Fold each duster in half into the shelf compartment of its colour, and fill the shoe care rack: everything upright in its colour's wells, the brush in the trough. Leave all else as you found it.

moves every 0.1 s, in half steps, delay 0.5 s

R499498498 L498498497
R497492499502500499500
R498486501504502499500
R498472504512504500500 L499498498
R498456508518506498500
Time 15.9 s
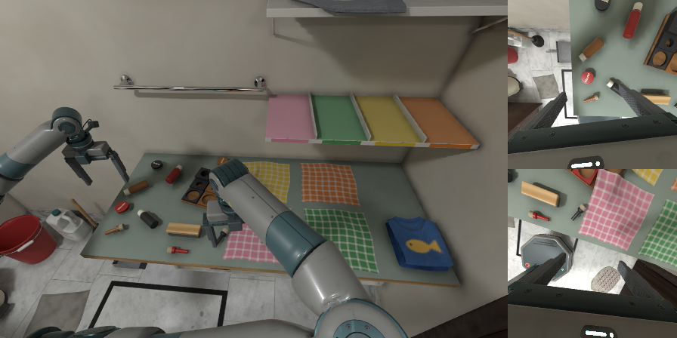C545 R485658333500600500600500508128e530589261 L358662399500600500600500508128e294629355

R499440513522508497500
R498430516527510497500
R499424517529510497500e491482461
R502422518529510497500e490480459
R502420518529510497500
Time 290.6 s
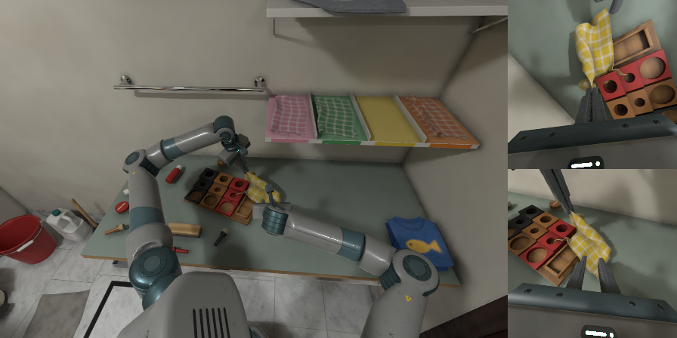C545 R507689393495567574600503504028e587645304 L486684431521596515434526429002e394647403

L563498487500510500500 B500500520
L560498489500510500500 B500500518
L552496492500508500500 B500500516
L545498492502508499500 B500500513
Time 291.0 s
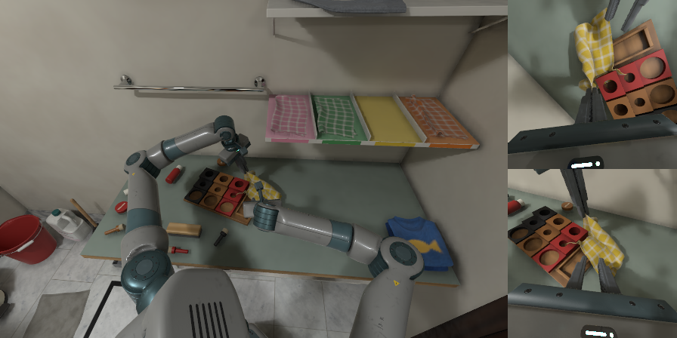C545 R498689395490567573599503511028e582645313 L486684431521596516435526429002e394647403

L538498492502506499500 B500500511
L529498493 B500500508
L520498494500504500500 B500500505
hold
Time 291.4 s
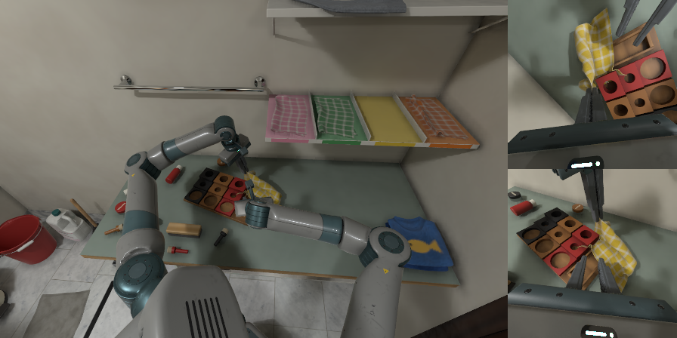C545 R489689397486567573599503517028e579645319 L486684431521597515434525429002e395648402

hold
hold
L501496497
hold
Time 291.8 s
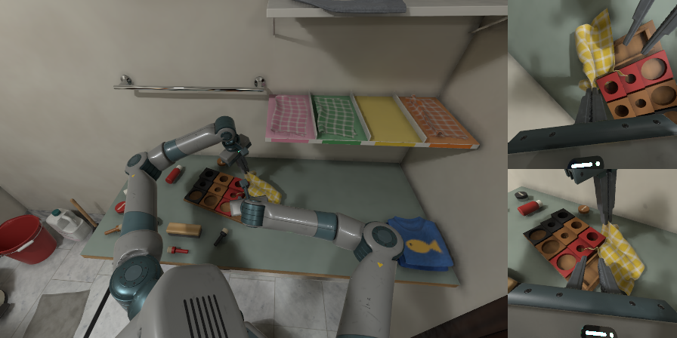C545 R486689398484567572598503519028e577645322 L487684431521596516434526429002e396648402

hold
R498498504502500499503 L501498497
R493498512502502499493 L502498499501500502500
R488498522504502499500 L500498500503498505500
R483498533504502499495 L501496502504498507500
R479498540507504500500 L502496503505498508500
R476498547509504499494 L502496503505498508500
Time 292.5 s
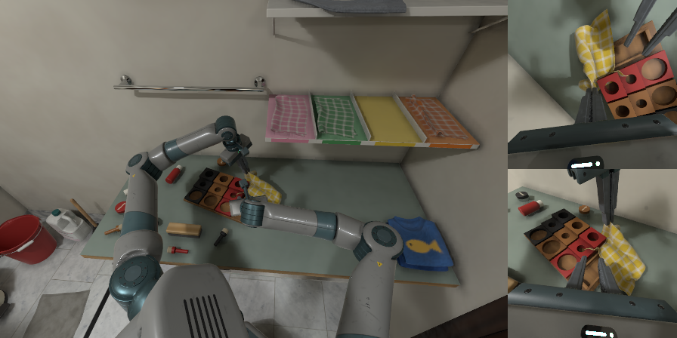C545 R486689398484567572598503519029e577645322 L488684431522596515434526430002e396648402

R473496549509504499500 L502498503507496510500
R472496552509504499500 L502498503507496510500
R475496553509504499500e459506518 L503498505508498509500
R480500554509502499497e462506515 L502496506507498507500
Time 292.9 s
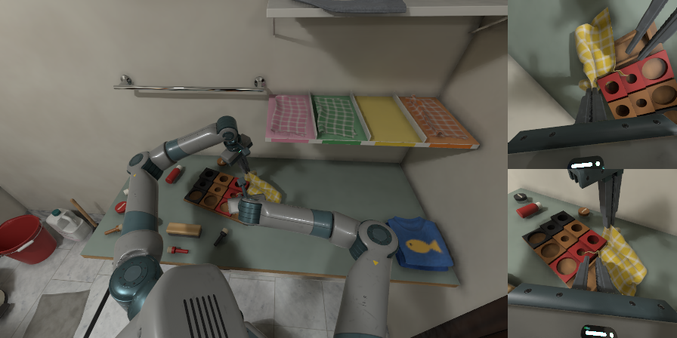C545 R483689402485566574598502518016e573646324 L488684431519597517434525430002e398648403

R480502554509500499500e466508513 L502498506507498507500
R480502554508500502495e469514511 L502498506507496507500
R482504553508500502500 L504498507507498507500
R483506550508500502500 L503498505507498507500
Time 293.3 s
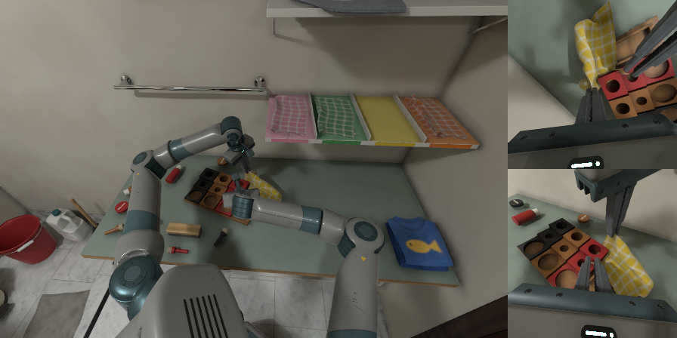C545 R479689411487562577599501516009e565648328 L488684433513597521434524429002e401647404

R484510544 L502498506508498509500
R488514537e479514504 L501498504507496507500e514486503
R492514527503500501500e477514505 L501496504506498506500
R497514517 L502496503505498504500
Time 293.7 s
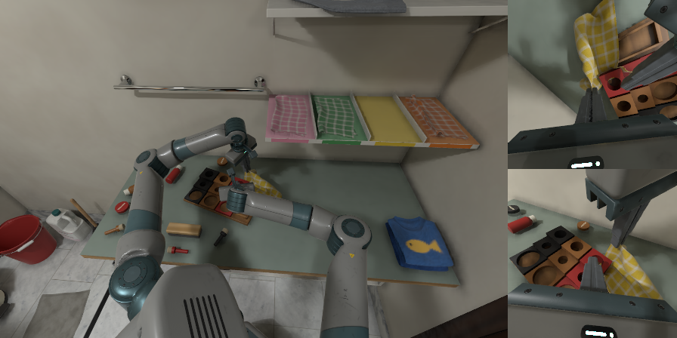C545 R475690421488559580599500515000e559649330 L489684434509597525433524429002e404646404

Le502486499
hold
L499494498
hold
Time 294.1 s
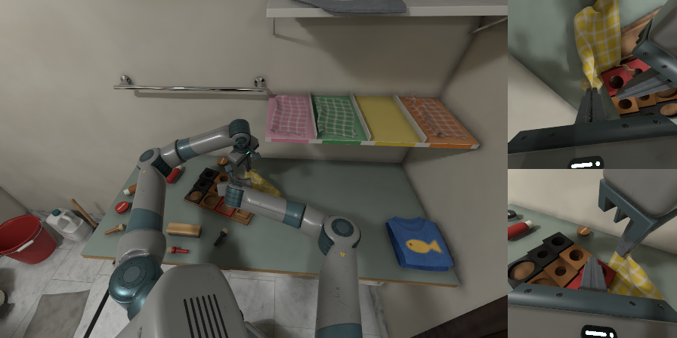C545 R473692429488557582599500515000e554652331 L489684436504596529434524429002e406644405

hold
hold
hold
hold
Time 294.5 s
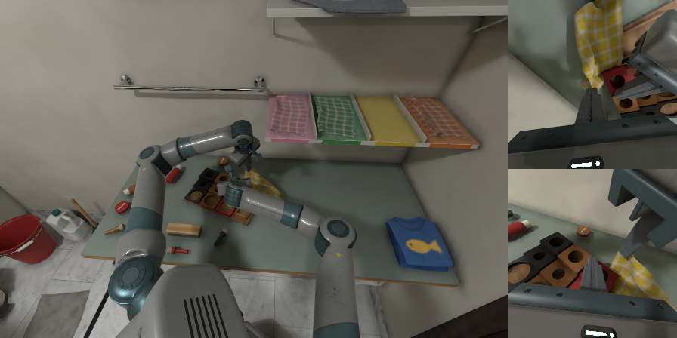C545 R472694431488556582599500515000e554654331 L489684436502595530434524429002e406642405

hold
R501498497
R502500499
R502502499
R502504499
R501504497
R501504497
R501504497
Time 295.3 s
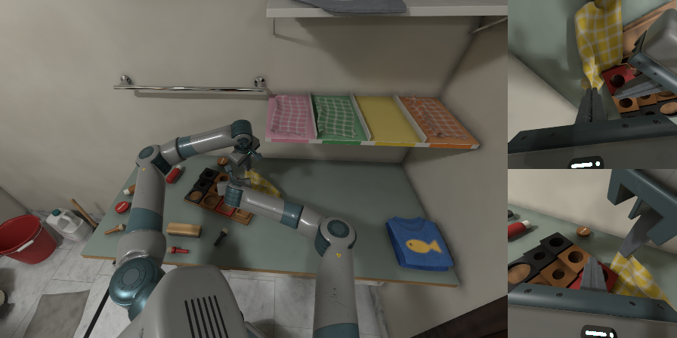C545 R472694431488556582599500515000e554654331 L489684436502595530434524429002e406642405

R501504497
R501498497
hold
hold
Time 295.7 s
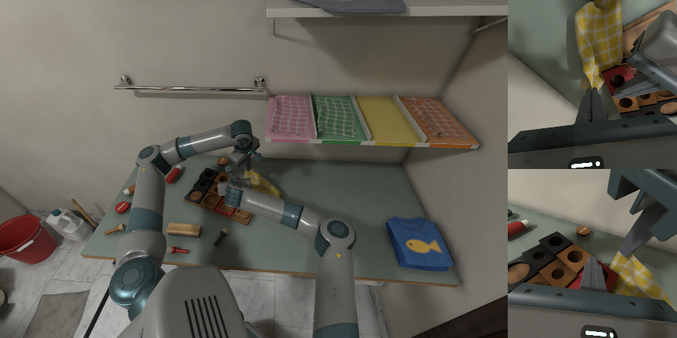C545 R472695431488556582599500515000e554655331 L489684436502595530434524429002e406642405

hold
hold
hold
hold
R499502496
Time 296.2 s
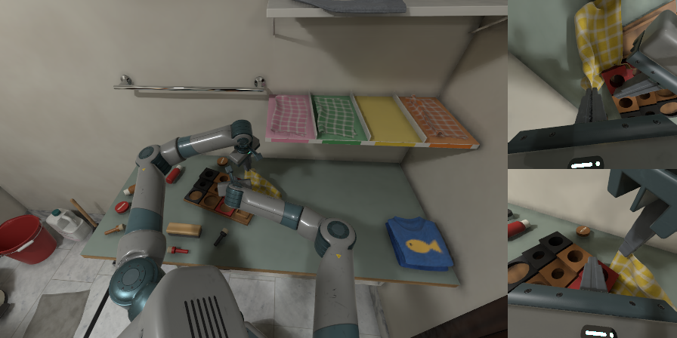C545 R473695431488556582599500515000e554655331 L489684436502595530434524429002e406642405

R499508496
R499514496
R501520497500500500500
R502526499
R502532499
R502536499
R502538499
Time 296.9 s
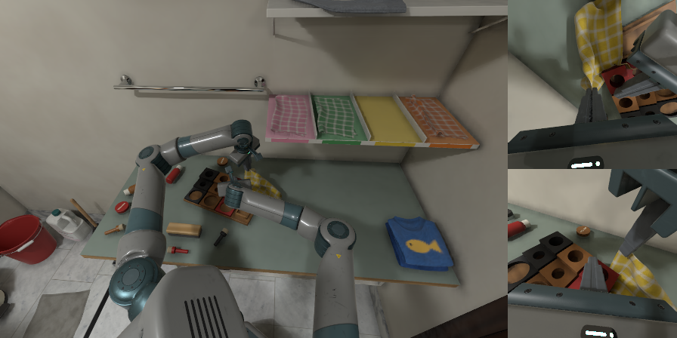C545 R472695431487555582599500515000e554655331 L489684436502595530434524429002e406642405

R502540499
R502542499
hold
R503544501
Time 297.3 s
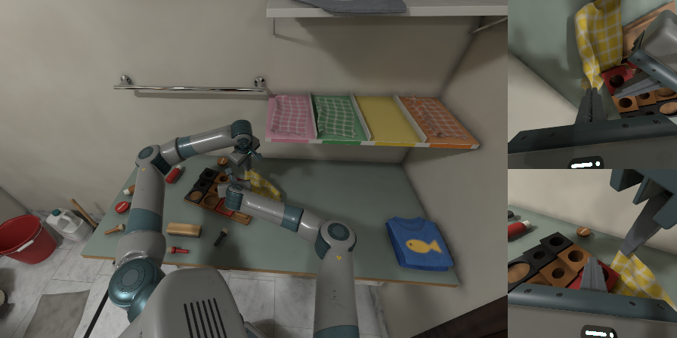C545 R472695430487553584599500515000e554657331 L489684436502595530434524429002e406642405

hold
hold
hold
hold
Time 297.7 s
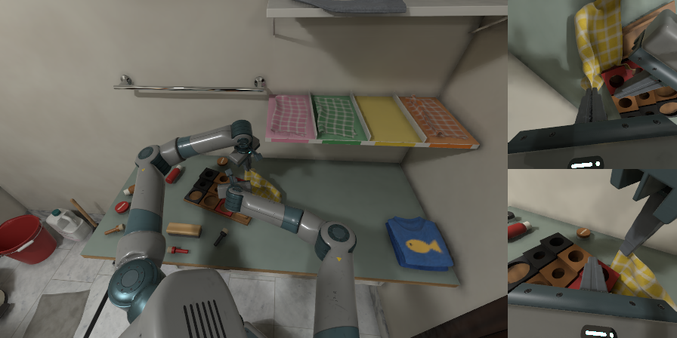C545 R472695430487551585599500515000e554658331 L489684436502595530434524429002e406642405

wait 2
L501492502
L501486502
L503484501
L503484501
L501484502
R503542498 L501482502
L501482502
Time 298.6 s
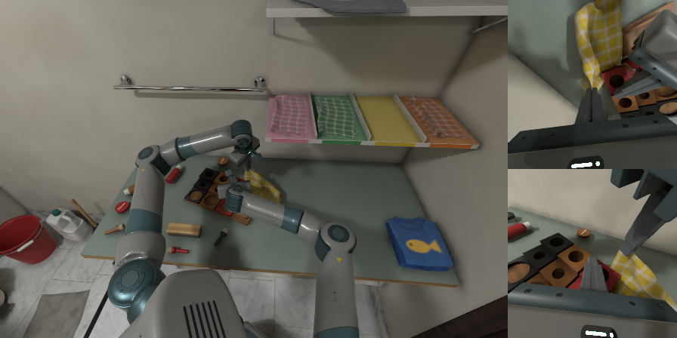C545 R472695431487551585599500515000e554658331 L489683436502595530434524429002e407642405

L501480502
L502480503
L502480503
L502482503
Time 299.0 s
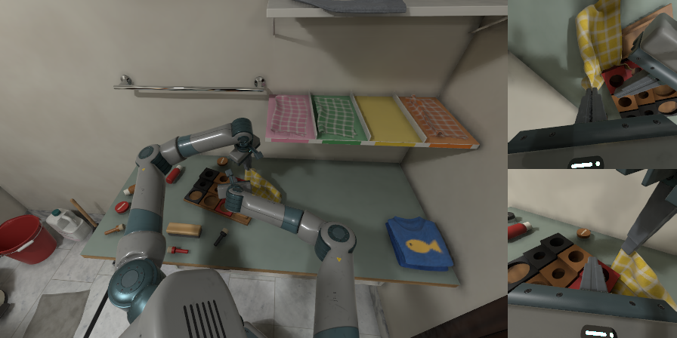C545 R472695431487551585599500516000e554658331 L489682435502596529434523429002e407642405

L501482504
L501480504
L502480503
L502482503
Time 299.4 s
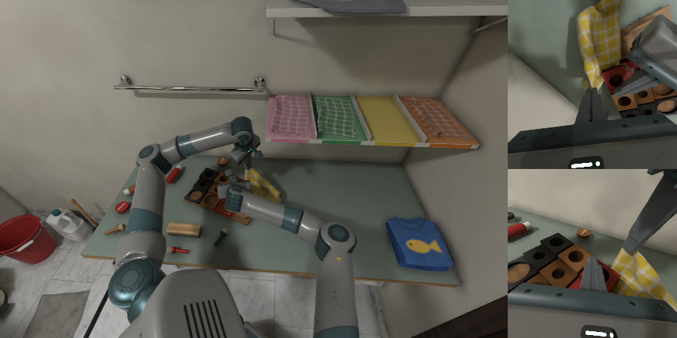C545 R472695431487551585599500515000e554658331 L489681435502596529434523429002e408641405

L502482503
L501476502
hold
hold
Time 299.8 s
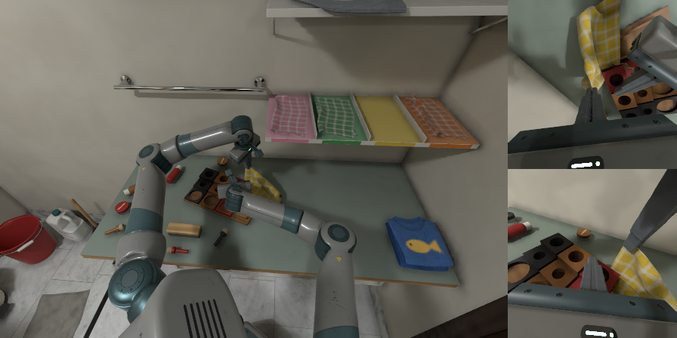C545 R472695431487551585599500515000e554658331 L489680435502596529434523429002e408640405

hold
hold
hold
L499486503
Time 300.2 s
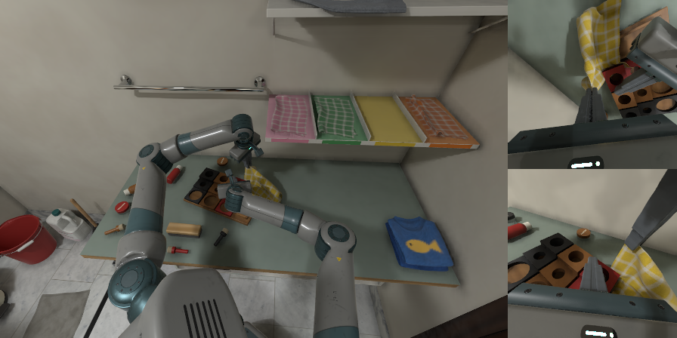C545 R472695431487551585599500515000e554658331 L489678435502596529434523429002e408640405

L499482503
L499476503
L501474502
L501472502
L501470502
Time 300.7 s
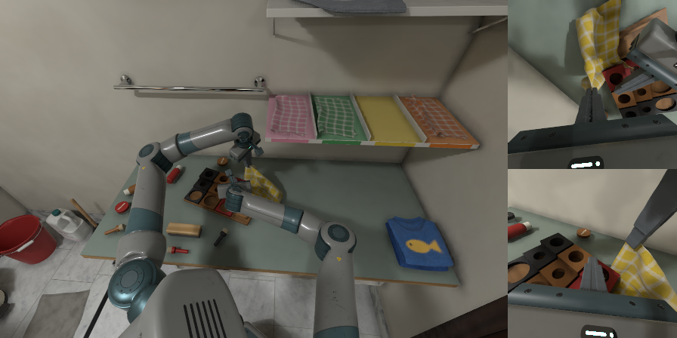C545 R472695431487551585599500515000e554658331 L489677435502596529434523429002e408639405

L501470504
L501470504
L501472504
L501472504
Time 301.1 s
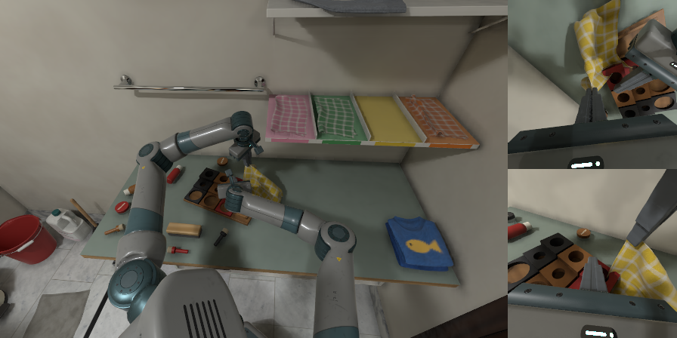C545 R472695431487551585599500515000e554658331 L489675435502596528434523429002e409639405

L502474503
L503474505
L502474503
L501474504
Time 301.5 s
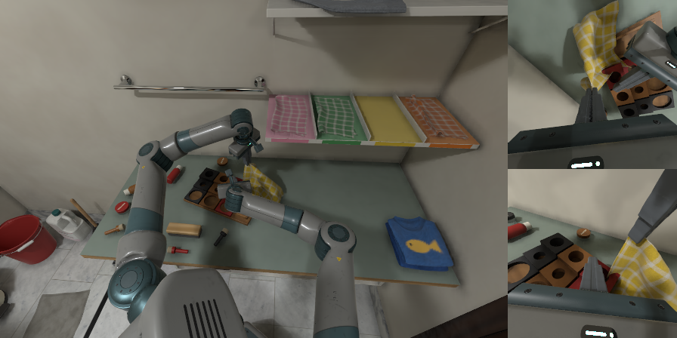C545 R472695431487551585599500515000e554658331 L489673435502596528434522429002e409638405

L501472504
L501472504
L503472505
hold
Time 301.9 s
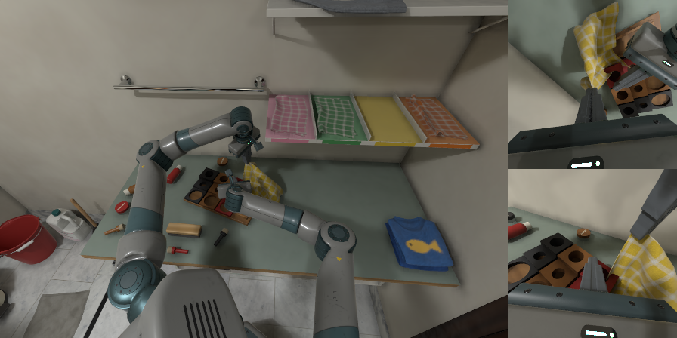C545 R472695431487551585599500515000e554658331 L489672434502596528434522429002e409637405

hold
hold
hold
hold
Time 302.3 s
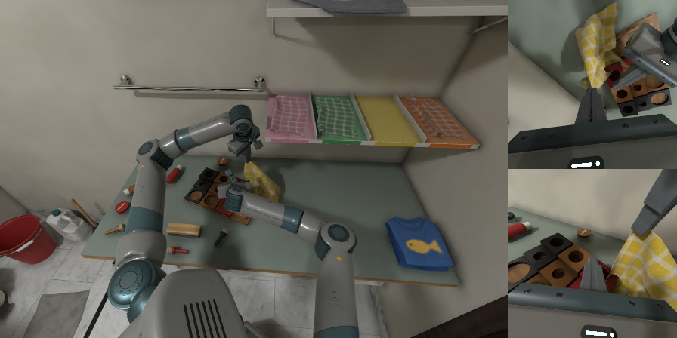C545 R472695431487551585599500515000e554658331 L489670434502596528433522429002e409636405

R503544498
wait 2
L501486502
L500482500505500497500
L499476496506500494500
L499474496507500493500
L499472496507502493500
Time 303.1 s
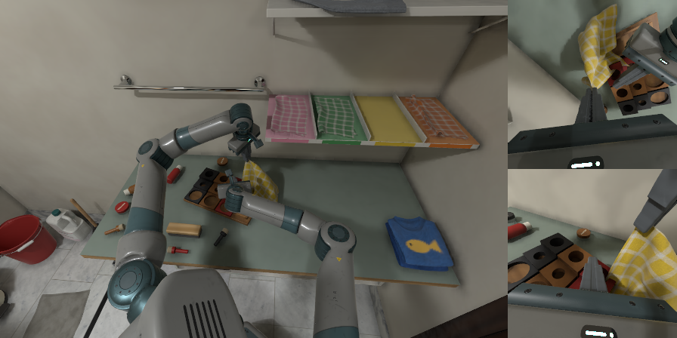C545 R472695431487551585599500515000e554658331 L489669435502596529434523429002e410635405

L499470496508502495500
L498468497508500495500
L498468497510500493500
L499470498509500492500
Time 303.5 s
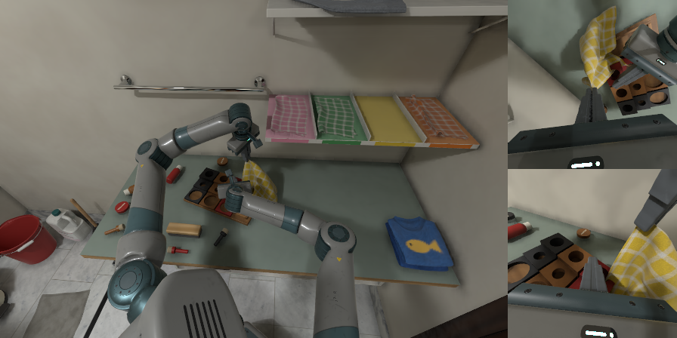C545 R472695431487551585599500515000e554658331 L489667433504595529434524429002e409635404

L501472497509500492500
L502474499509500492500
L502472499
L501472497510502493500
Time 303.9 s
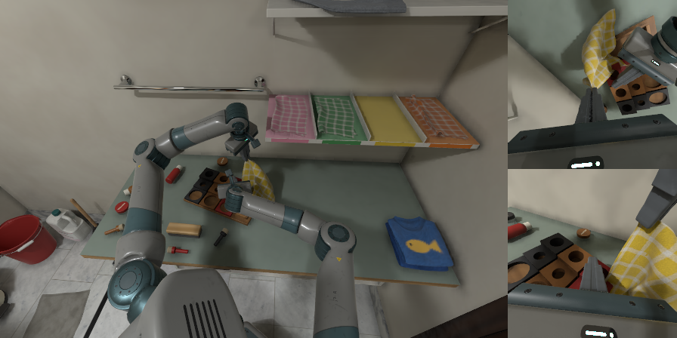C545 R472695431487551585599500515000e554658331 L488665432506595531434527430002e407635404

L501472497509502492500
L498484497
L498482497506500494500
L498478497
